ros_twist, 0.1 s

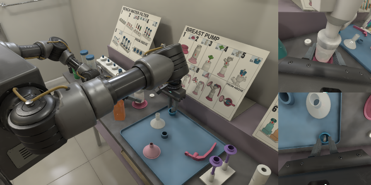R 642 -218 52, 0 0 -100, 10 99 0, 24. L 605 -35 50, 52 -77 -37, -83 -55 0, 51. Base. Camera -8 -644 710, 57 57 -59, 68 -74 -6

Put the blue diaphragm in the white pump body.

right_twist: {linear: {x: 0.003, y: -0.003, z: -0.043}, angular: {x: 0.00, y: 0.00, z: 0.00}}
right_gripper: {position: 0.024}
left_twist: {linear: {x: 0.000, y: 0.000, z: 0.000}, angular: {x: 0.00, y: 0.00, z: 0.00}}
left_gripper: {position: 0.046}
cmd_vel: {linear: {x: 0.000, y: 0.000}, angular: {z: 0.00}}
